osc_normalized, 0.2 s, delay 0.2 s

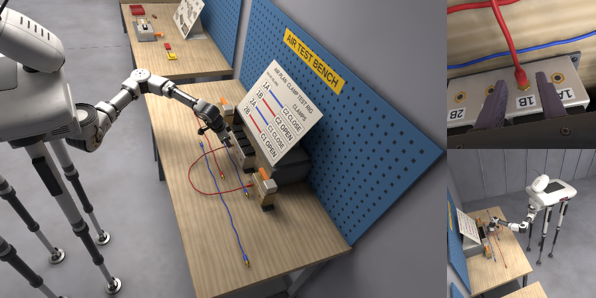R 832 -89 936, 46 -5 -89, 11 99 0, 36. Base. Camera 298 -894 1880, 38 59 -72, 89 -44 11

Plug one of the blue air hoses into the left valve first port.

[-0.080, 0.043, 0.073, -0.001, -0.004, 0.232, 0.35, 0.000, 0.000, 0.000]
